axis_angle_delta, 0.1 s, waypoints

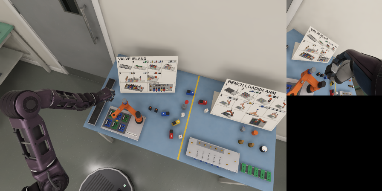R 192 -579 1185, -18 -19 -97, -7 -98 20, 21, tips 13 21 104, 19 54 105, 6 56 105, -9 36 47, -19 35 42. Base. Camera -213 -395 2076, 27 -31 -91, -80 -60 -3

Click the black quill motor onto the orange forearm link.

position: 0.0 0.0 -2.1; rotation: 0.03 -0.22 -0.98 0.5; gripper: 0.7; thumb: 0.3 2.7 -1.0; index: -0.2 -1.4 -0.5; middle: -0.1 -1.3 -0.6; ring: 0.0 0.0 0.0; little: 0.0 0.0 0.0
base: 0.0 0.1 0.0
